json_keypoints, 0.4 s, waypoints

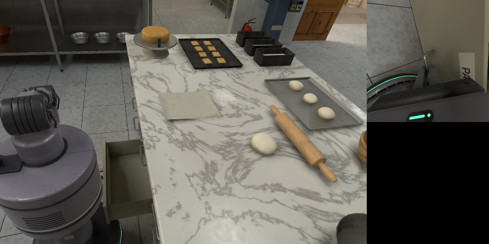R 254 -118 362, -1 -58 -82, 0 -82 58, 10. Camera -628 -283 1533, 72 -24 -65, -25 -97 9
{"arm": {"points": [254.9, -48.4, 459.5, 253.5, -105.7, 353.0, 253.6, -130.1, 370.4]}}

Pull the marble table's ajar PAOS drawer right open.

{"arm": {"points": [254.2, 6.4, 459.4, 254.0, -53.8, 355.2, 253.9, -70.3, 366.6]}}
